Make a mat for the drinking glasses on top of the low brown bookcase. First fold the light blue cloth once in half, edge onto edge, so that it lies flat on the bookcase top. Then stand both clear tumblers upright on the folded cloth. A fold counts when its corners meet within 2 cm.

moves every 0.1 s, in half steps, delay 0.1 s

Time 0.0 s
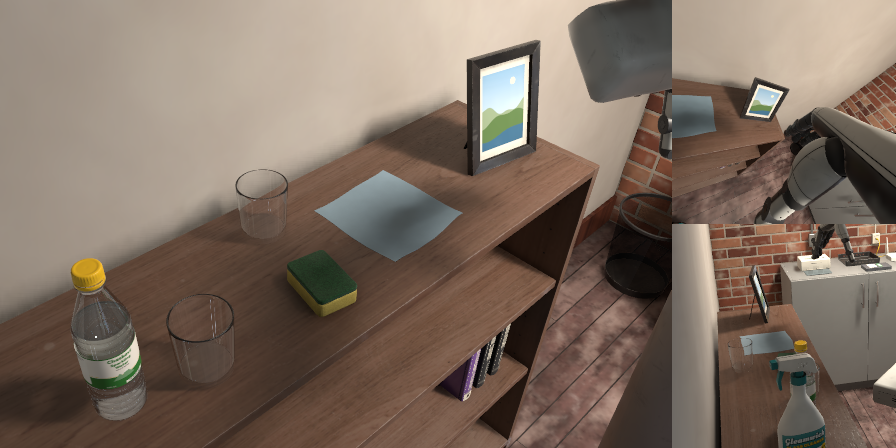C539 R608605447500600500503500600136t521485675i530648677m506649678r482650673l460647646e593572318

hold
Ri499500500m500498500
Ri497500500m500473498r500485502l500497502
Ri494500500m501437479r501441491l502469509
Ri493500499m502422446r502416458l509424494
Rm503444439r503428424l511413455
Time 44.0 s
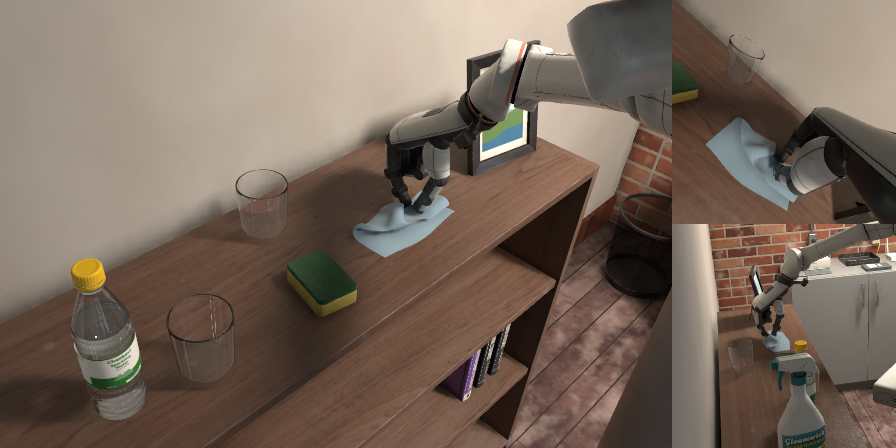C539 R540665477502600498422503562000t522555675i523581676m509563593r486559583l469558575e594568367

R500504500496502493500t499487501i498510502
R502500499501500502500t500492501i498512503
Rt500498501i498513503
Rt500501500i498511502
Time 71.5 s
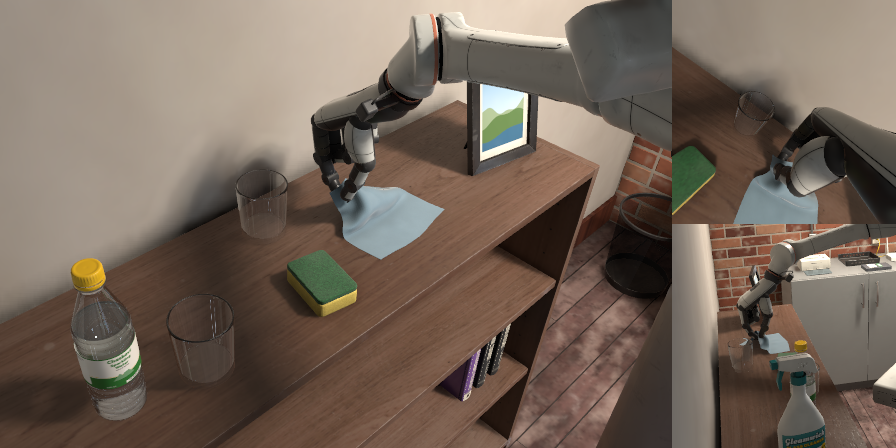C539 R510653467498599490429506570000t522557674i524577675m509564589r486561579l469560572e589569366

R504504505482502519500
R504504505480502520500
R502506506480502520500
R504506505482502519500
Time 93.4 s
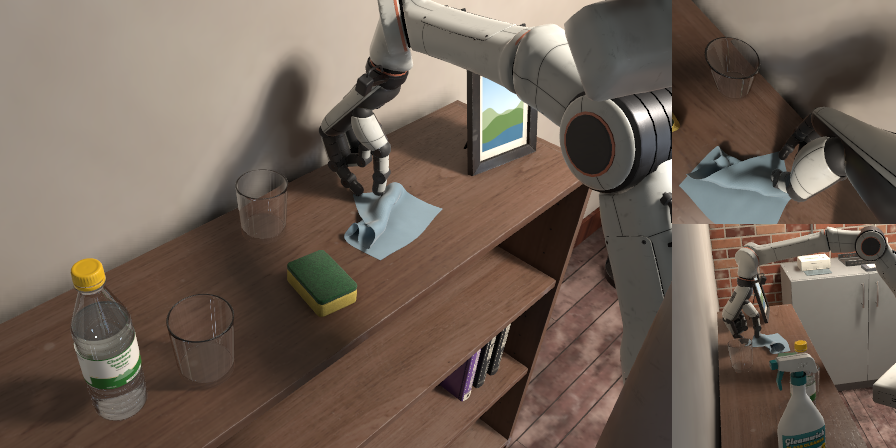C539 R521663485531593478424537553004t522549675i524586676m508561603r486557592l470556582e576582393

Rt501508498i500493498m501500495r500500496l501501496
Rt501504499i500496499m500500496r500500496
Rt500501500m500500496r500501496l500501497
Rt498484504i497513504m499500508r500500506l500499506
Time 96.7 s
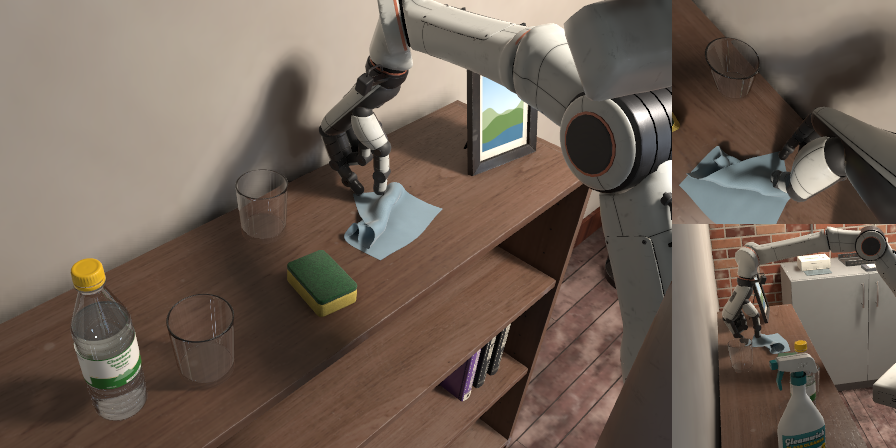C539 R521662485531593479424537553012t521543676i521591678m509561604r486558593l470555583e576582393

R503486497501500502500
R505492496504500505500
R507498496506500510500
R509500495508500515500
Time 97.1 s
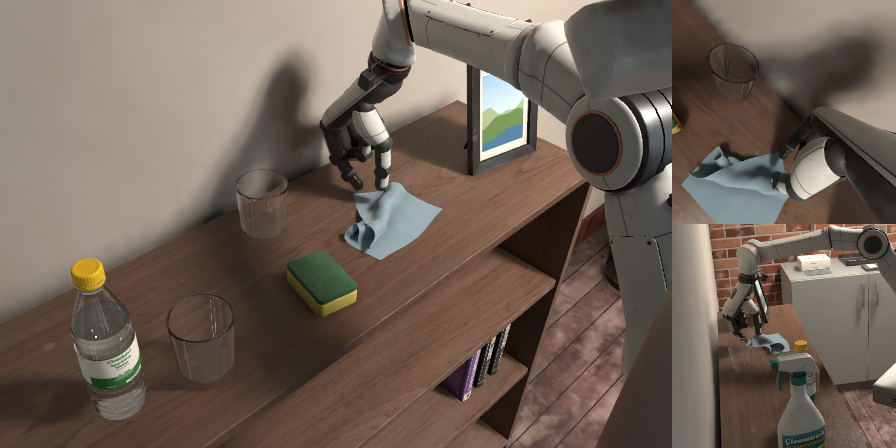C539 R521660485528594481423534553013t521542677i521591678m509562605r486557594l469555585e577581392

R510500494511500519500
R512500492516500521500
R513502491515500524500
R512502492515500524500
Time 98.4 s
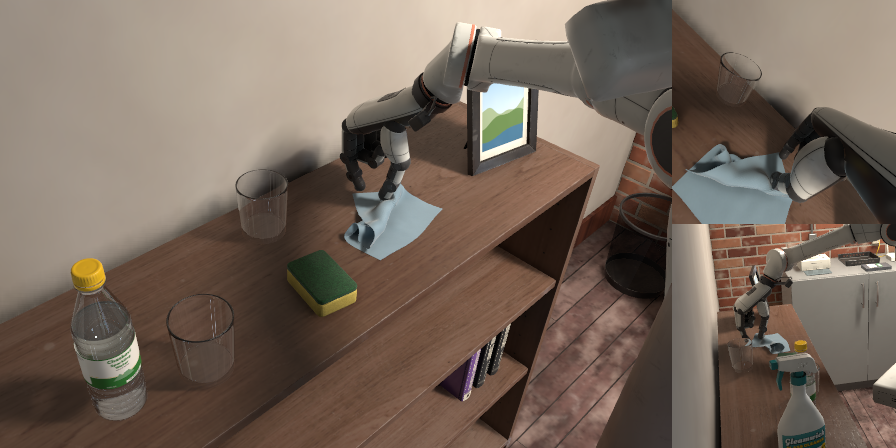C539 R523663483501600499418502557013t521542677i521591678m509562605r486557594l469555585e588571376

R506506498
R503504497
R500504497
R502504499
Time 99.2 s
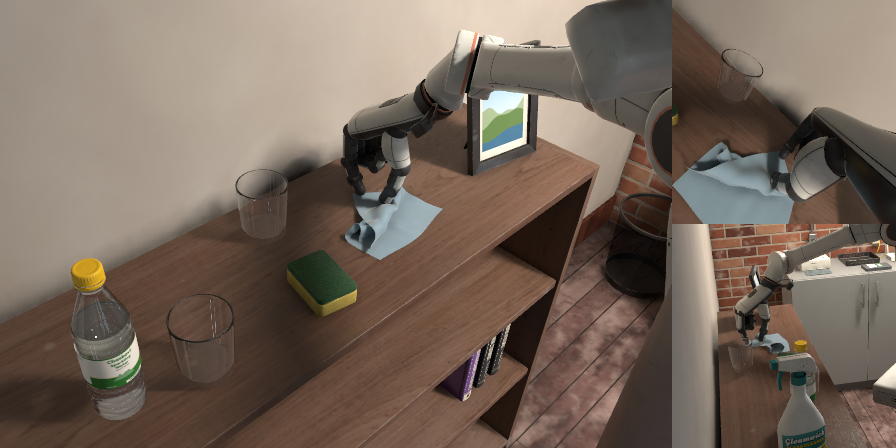C539 R523665483500600499418501557013t521542677i521591678m509562605r486557594l469555585e588571377

R503498497
Ri500499499
R502498499
hold
Ri500501500
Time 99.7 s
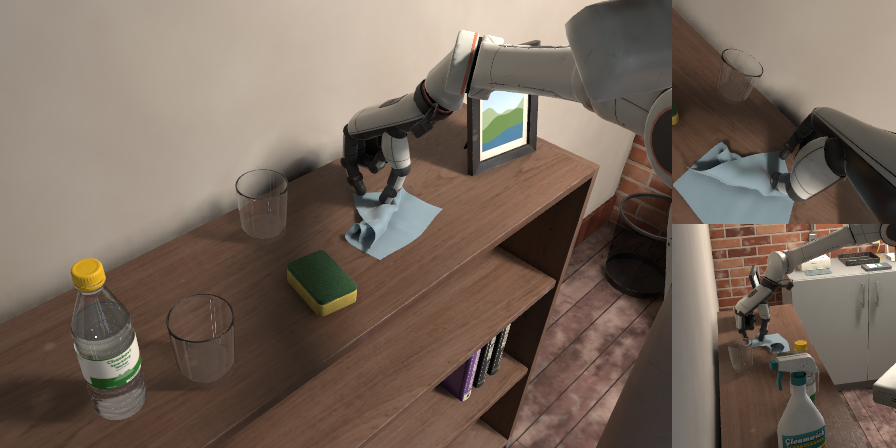C539 R523665483500600499418501557013t521542677i522590677m509562605r486557594l469555585e588571377

hold
R503500497t500499500i500502501
R503502497
R502504499
R502506499i499502500
Ri499503500
R503506497
Ri499504501
hold
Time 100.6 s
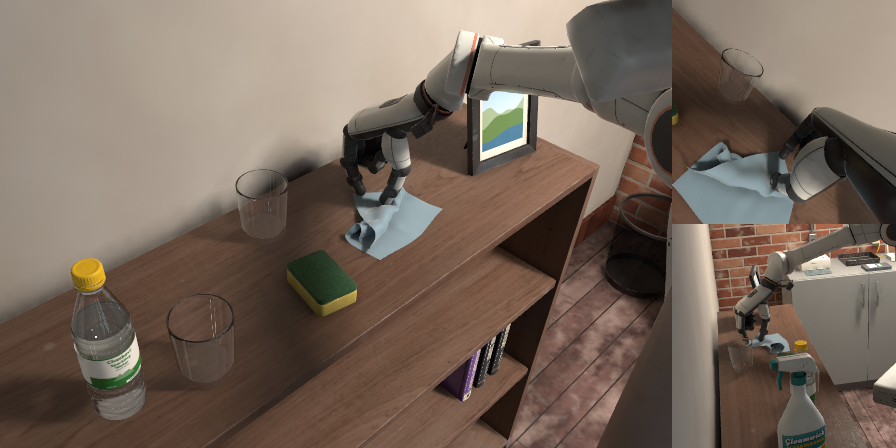C539 R523665483500600499417500556014t521541676i522590678m509562605r486557594l469555585e588571377

hold
Rt501499500i499504501
hold
Ri499505501
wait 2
R502508499i498506501
Rt500502500i500499500
R503508497t501509498i501493498m500500497r500500497l501501497
Rt501515496i502487496m500499495r500500496l501501496
R505508496t501515496i502485496r500500496
R506506495m500500495r500500496l501501496
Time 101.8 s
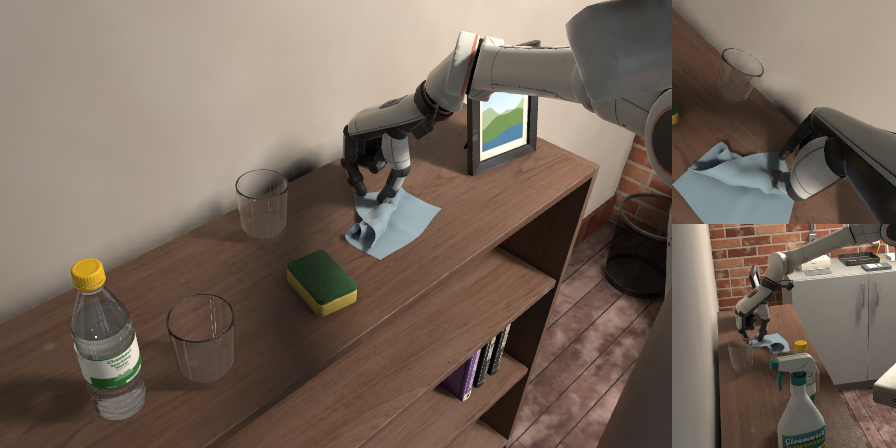C539 R523665483500600499417501556000t522551674i523582675m509561601r486557590l470556582e588571377

R505504496m500500495r500500496
R503506497t500504500i500497500r500501496l501501497
R503506497m500500496r500501496l500501497
R505506496t500504500i500497500m500500496r500501496l500501497
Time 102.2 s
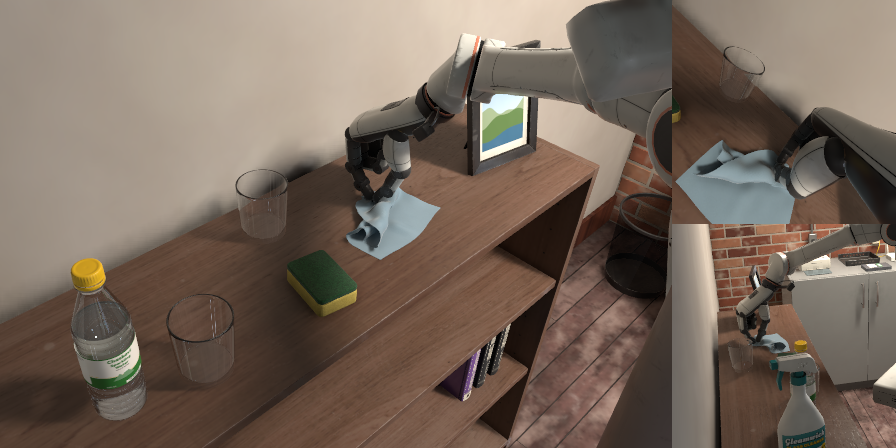C539 R524666483500600499418501557000t522557673i524575674m509561596r486557586l470557578e588571376

R506508495t500505499i500496499m500500496r499501496l500501497
R506508495t500505499i501495499m500501496r499501496l500501497
R507510496t500505499l500501497
R509510495i501494498m500502498r500502498
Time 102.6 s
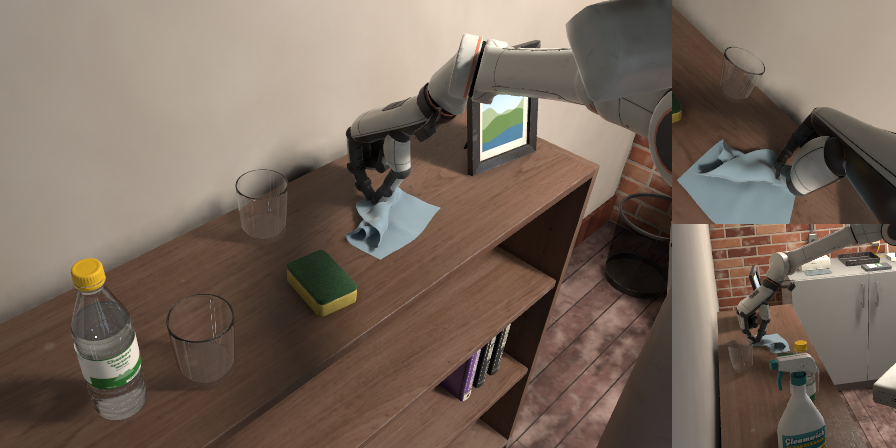C539 R524666483500600499418500557000t522559673i524575675m510562591r486559581l469559574e589571376

R508510493t501506498i501493498m500502498
Rr500502499
hold
hold
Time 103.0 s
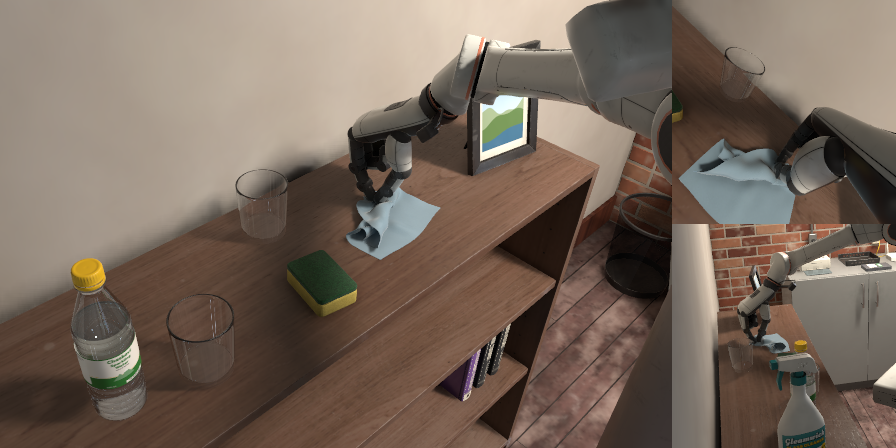C539 R525665482500600499418500557000t522559674i524575675m510564589r486561579l469559572e589571375

R503502497500500500500
R505502496
R505500496500500497500t500507498i501492497
R505494496
R503488497t501507498
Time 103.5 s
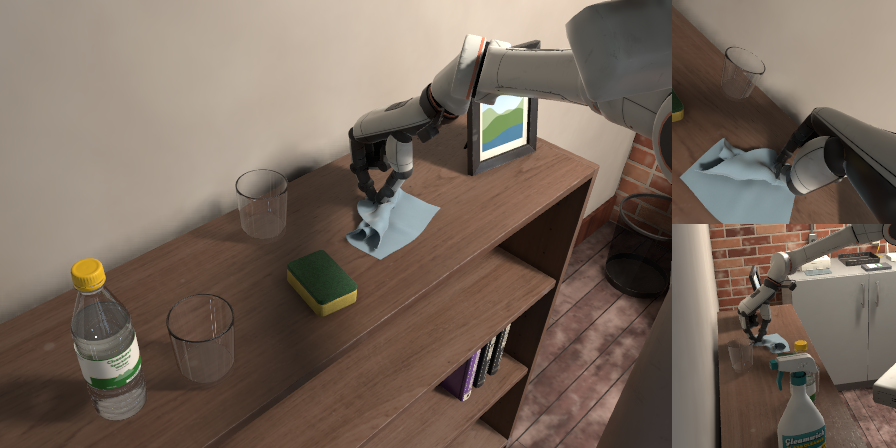C539 R525665482500600499418501557000t522559674i524575675m510564589r486561579l469559572e589571375

R502482499
R502482499
R502484499
R502488499
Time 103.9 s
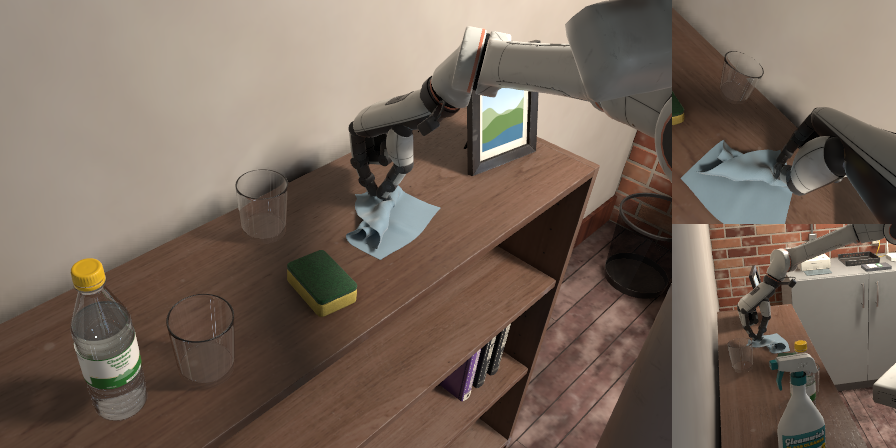C539 R526662482501600499418501557000t522558674i524575675m510564589r486561579l469559572e589571374

Rt499497503i499504503m499497517r500497514l501496512
hold
Rt500499502i500502502r500498512
Rt500504500i500496500l500500503
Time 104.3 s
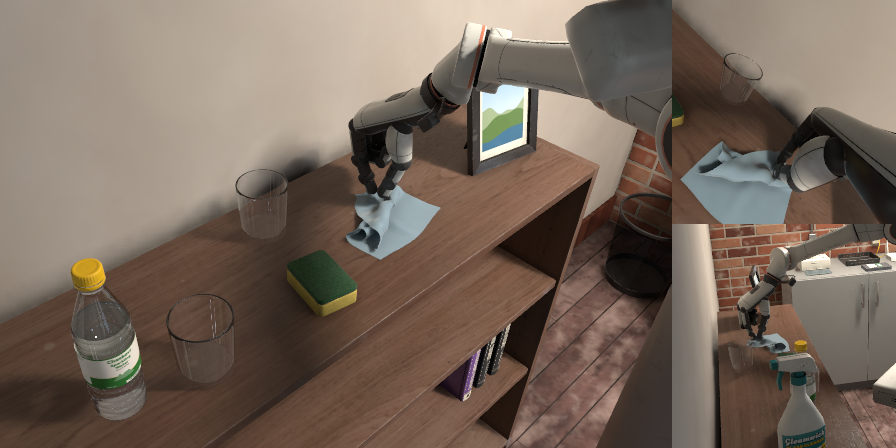C539 R525661482501600499418501557000t521556677i523578678m509561605r486557593l470555584e589570374

R503496497500498500500t500495500i499503500
R503490497501490502500t500489500i498511500
R502484499501480502500t500483500i498516500
R503480500501474502500t500483500i499516500
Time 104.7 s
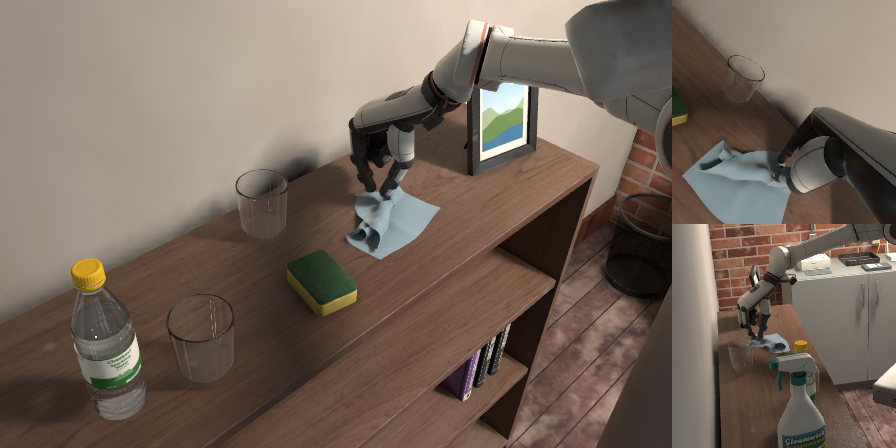C539 R525660482500600500413500550006t521547677i522586678m509562606r486557594l469555584e590571375

R505484503500470500500i499511500
R505490506498468501500
R505496509498468501500
R505498509498468501500
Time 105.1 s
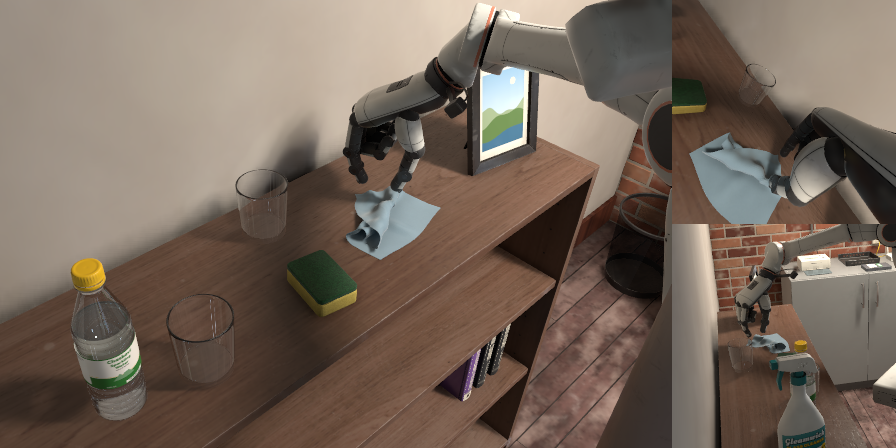C539 R526658484500600501404500528022t521536677i521596678m509562606r486557594l469555584e589573382

R505496509499468498500i500501500
R505498509499468498500
R505498509498468501500
R507498508498474501500
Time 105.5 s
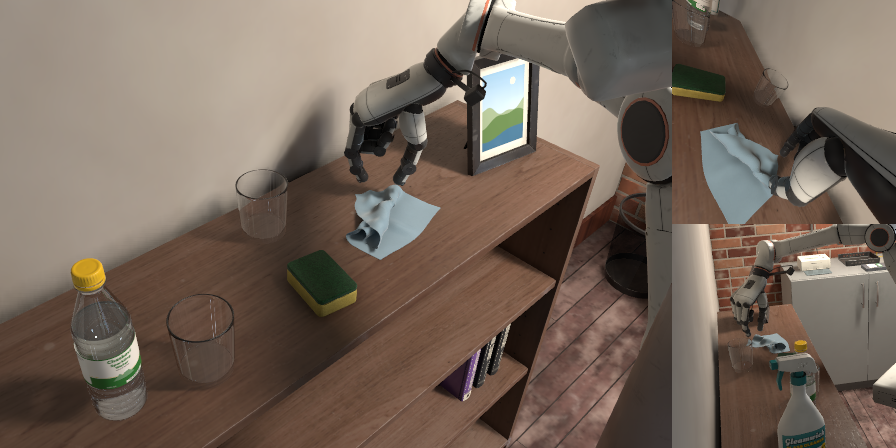C539 R526657486500600501400500503023t521535677i522597678m509562606r486557594l469555584e587578391

R505496506499480498500
hold
hold
hold
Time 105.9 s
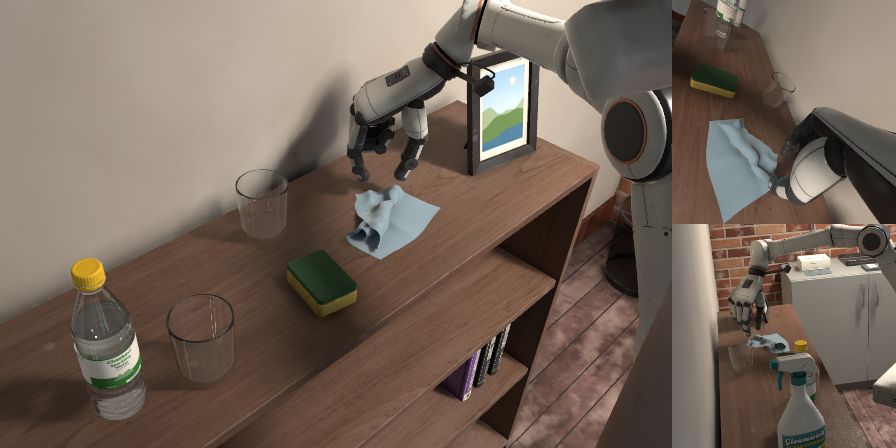C539 R527657487500600500400500494023t521535677i522597678m509562606r486557594l469555584e586580395

R490500498500494503500t500501500i499498500
R482504497500490503500t500505500i499494500
R485506498500492500500i500494500
R493506498t500505500i500495500
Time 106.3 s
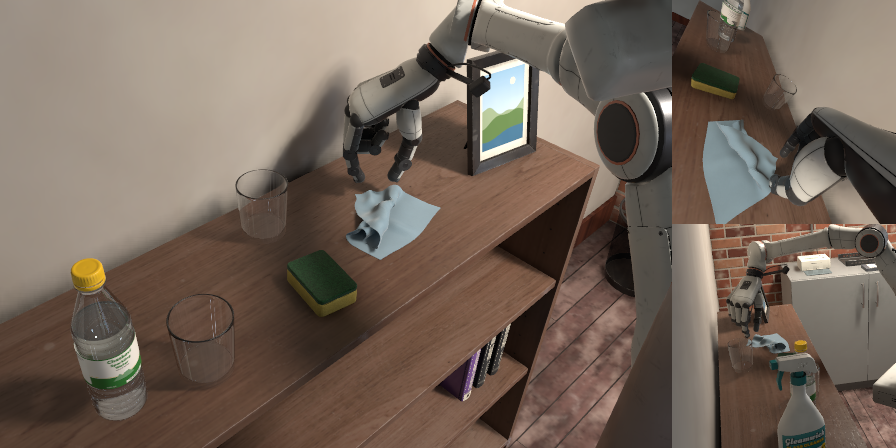C539 R524658487500600500401500489017t521539677i521593678m509561606r486557594l469555584e585582397

R499506498t500501500
R502506499t501505499i501493498m500501498r500500499l501500499
R503508497t500501500i500499500m500501500r500499500l501500500
R506510498i500499500m499500500
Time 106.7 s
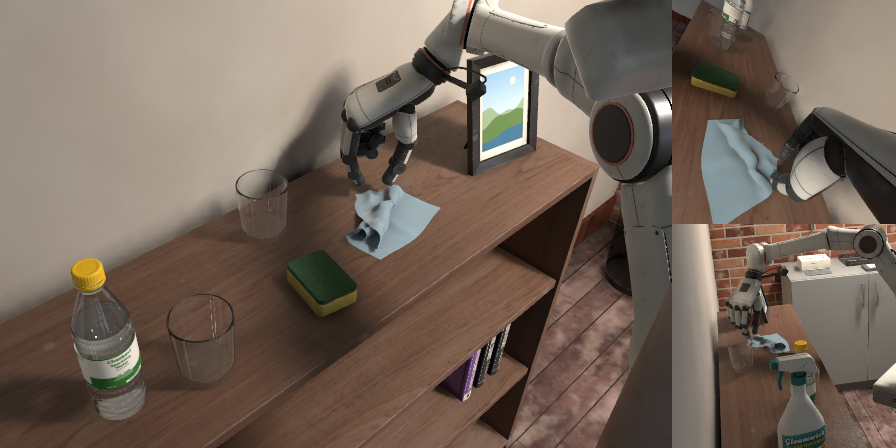C539 R524660487500600500401500489010t522543676i522587677m509562604r486557593l470555584e585582397

R509512498i500502500
R509512498t500499500i500502500
Rt500499500i500503500r500501500
Ri499503500m501500500
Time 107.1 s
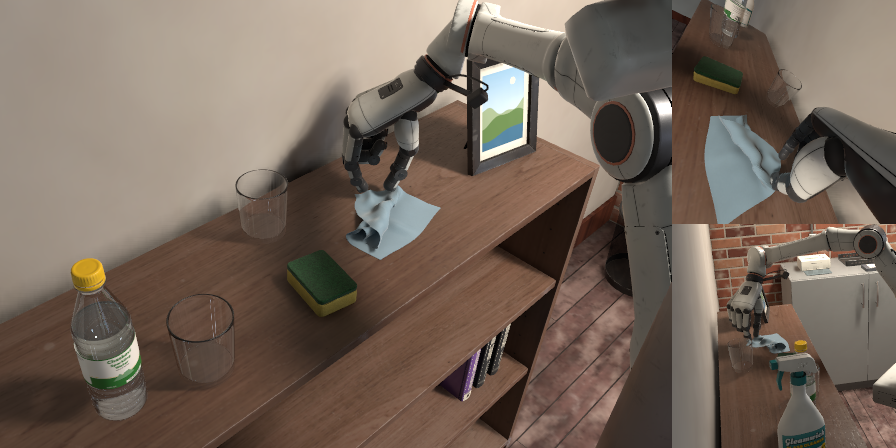C539 R525663487499600500401499489013t521541677i522590678m508562605r486557594l470555584e585582398

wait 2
Rt500499500i499502500
R504502499
R506506498500500497500
R506506498
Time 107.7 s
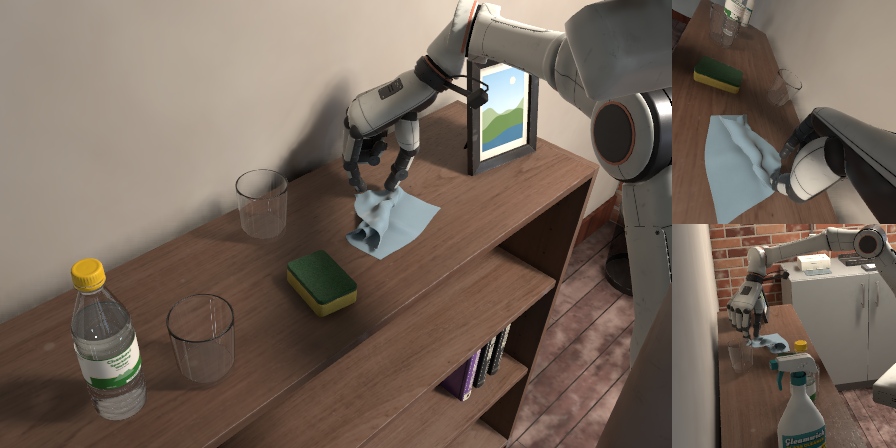C539 R525663487500600500401500489015t521541676i521592678m509562605r486557594l470555584e585583398

R503504497
R503504497
R503504497
hold
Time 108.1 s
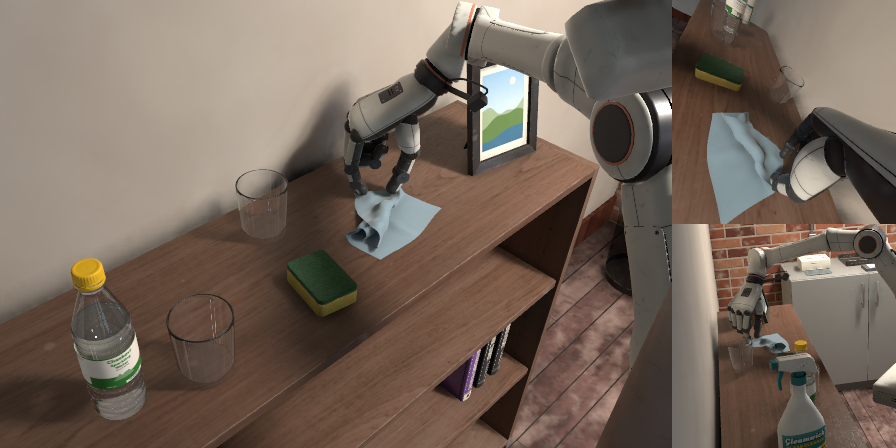C539 R525665487501600500401501489015t521541676i521592678m509562605r486557594l470555584e585583398

R502502499
R502504499
R502498499
Ri500501501
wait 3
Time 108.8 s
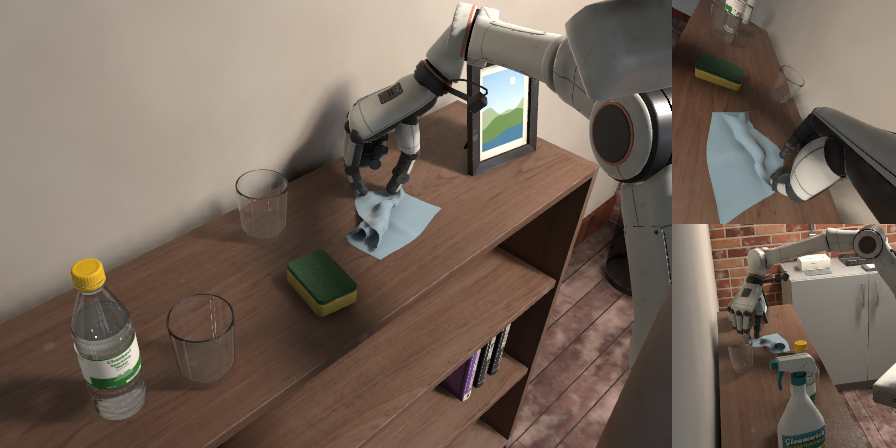C539 R525665487501600500401501489015t521540676i522592678m509562605r486557594l470555584e585583398

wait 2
R502502496i499501500
R502504496
R503506497
R503506497500500500500
hold
R503508497i499502500
